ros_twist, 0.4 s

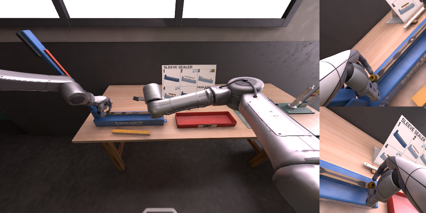R 635 22 91, 0 0 -100, 97 -23 0, 13, tips 16 30 122, 18 72 123, 7 47 80, -11 44 71. L 625 326 91, 0 0 -100, -97 23 0, 14, tips 16 -29 122, 18 -72 124, 7 -47 80, -11 -43 71. Base. Head 0 40. Camera 141 2 550, 76 0 -65, 0 -100 0

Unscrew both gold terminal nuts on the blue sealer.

right_twist: {linear: {x: 0.000, y: -0.002, z: 0.000}, angular: {x: 0.02, y: 0.00, z: 0.10}}
right_gripper: {position: 0.006}
right_thumb: {thumb_x: 0.003, thumb_y: 0.011, thumb_z: 0.000}
right_index: {index_x: 0.003, index_y: -0.017, index_z: -0.002}
right_middle: {middle_x: 0.000, middle_y: 0.000, middle_z: 0.000}
right_ring: {ring_x: 0.000, ring_y: 0.000, ring_z: 0.000}
left_twist: {linear: {x: 0.001, y: -0.001, z: 0.002}, angular: {x: 0.00, y: 0.00, z: 0.07}}
left_gripper: {position: 0.005}
left_thumb: {thumb_x: 0.004, thumb_y: -0.017, thumb_z: 0.000}
left_index: {index_x: 0.004, index_y: 0.016, index_z: 0.000}
left_middle: {middle_x: 0.000, middle_y: 0.000, middle_z: 0.000}
left_ring: {ring_x: 0.000, ring_y: 0.000, ring_z: 0.000}
cmd_vel: {linear: {x: 0.000, y: 0.000}, angular: {z: 0.000}}
head: {pan: 0.00, tilt: 0.00}
